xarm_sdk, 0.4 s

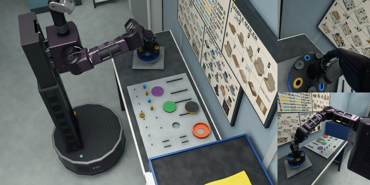R 516 78 151, 0 1 -100, 100 9 0, 44, tips 12 10 105, 20 68 105, 5 67 105, -8 33 50, -17 33 45. Base. Camera 129 -1400 1577, 12 61 -78, 96 -28 -7
arm.set_servo_cartesian([515.5, 78.5, 150.9, -179.9, -0.3, 95.2])
arm.set_gripper_position(469)
arm.move_thumb(11.7, 10.1, 104.6)
arm.move_index(20.2, 67.7, 105.2)
arm.move_middle(4.6, 66.7, 105.0)
arm.move_ring(-7.9, 33.3, 50.2)
arm.move_little(-17.4, 32.9, 45.1)
base.move(0.0, 0.0, 0.0)

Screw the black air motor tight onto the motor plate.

arm.set_servo_cartesian([516.1, 79.2, 151.6, -179.8, 0.0, 61.9])
arm.set_gripper_position(317)
arm.move_thumb(15.8, 36.0, 99.5)
arm.move_index(18.9, 56.4, 103.5)
arm.move_middle(5.5, 56.1, 102.1)
arm.move_ring(-8.4, 33.8, 48.4)
arm.move_little(-17.6, 33.9, 43.1)
